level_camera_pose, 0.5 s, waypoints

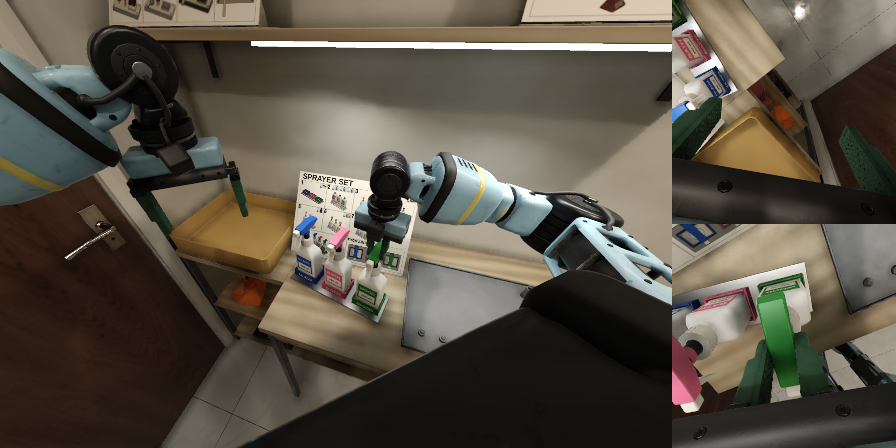R 99 407 376, 0 100 0, 86 0 -50, 21. L -220 235 298, 0 100 0, -93 0 -37, 110. Base. Camera 640, 0 64 76, 100 0 0
R525602344500600500586500450021 L445559325500600500407500463110 B500500500

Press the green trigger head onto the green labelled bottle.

R525604344500600500586500450000
